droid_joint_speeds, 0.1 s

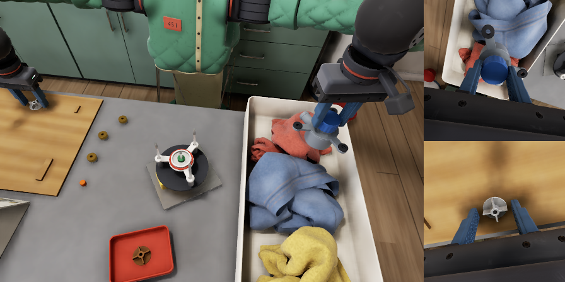R joints 109 83 -100 135 98 -94 52, 508 -406 863, 0 0 -100, 0 -100 0, 54. L joints 113 64 -86 111 109 -109 60, 648 376 1079, -1 0 -100, 17 -99 0, 40. Torso joints 455. Base. Camera 1002 172 1470, -57 -4 -82, -11 99 3

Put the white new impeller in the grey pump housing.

[-0.01, 0.01, -0.01, -0.01, 0.00, 0.00, -0.02, 0.87, 0.00, 0.00, 0.00, 0.00, 0.00, 0.00, 0.00, 0.73, -0.001, 0.000, 0.000, 0.00]
